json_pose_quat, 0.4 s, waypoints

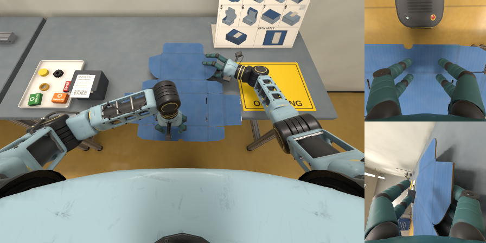R 637 -118 882, 47 86 -18, 19 -29 -94, 55, tips 19 -36 131, 19 36 131, -19 36 131, -19 -35 131. L 344 43 843, 0 0 -100, 2 100 0, 49, tips 19 33 132, 19 -33 131, -19 -33 131, -19 31 131. Base. Head 0 66. Camera 113 0 1418, 40 0 -91, 0 -100 0
{"right": {"position": [0.637, -0.118, 0.882], "rotation": [0.590, -0.763, 0.072, -0.253], "gripper": 0.055, "thumb": [0.019, -0.036, 0.131], "index": [0.019, 0.036, 0.131], "middle": [-0.019, 0.036, 0.131], "ring": [-0.019, -0.035, 0.131]}, "left": {"position": [0.344, 0.043, 0.843], "rotation": [0.002, 0.012, 1.000, 0.001], "gripper": 0.049, "thumb": [0.019, 0.033, 0.132], "index": [0.019, -0.033, 0.131], "middle": [-0.019, -0.033, 0.131], "ring": [-0.019, 0.031, 0.131]}, "base": [0.000, 0.000, 0.000], "head": [0.000, 1.151]}

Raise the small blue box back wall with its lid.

{"right": {"position": [0.638, -0.119, 0.881], "rotation": [0.589, -0.764, 0.072, -0.254], "ring": [-0.019, -0.035, 0.130]}, "left": {"position": [0.420, 0.049, 0.853], "rotation": [0.001, 0.012, 1.000, 0.001], "middle": [-0.019, -0.034, 0.131], "ring": [-0.019, 0.033, 0.131]}}
